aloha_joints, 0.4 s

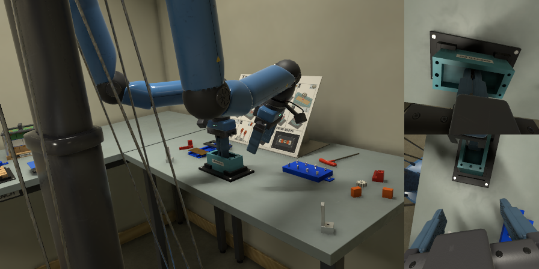R joints 0 -3 100 24 -100 -97, 400 -125 920, -8 40 -91, 98 20 1, 93. L joints -31 3 85 0 -89 21, 400 22 858, 0 0 -100, -17 -98 0, 5. Torso joints 823. Base. Camera -410 -699 1238, 68 68 -27, 68 -72 -10
[-0.544, 0.059, 1.485, 0.002, -1.547, 0.369, 0.05, -0.006, -0.056, 1.745, 0.418, -1.752, -1.702, 0.99, 0.823, 0.000, 0.000, 0.000]

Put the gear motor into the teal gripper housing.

[-0.544, 0.060, 1.480, 0.002, -1.542, 0.369, 0.17, -0.006, -0.055, 1.744, 0.418, -1.753, -1.702, 0.99, 0.823, 0.000, 0.000, 0.000]
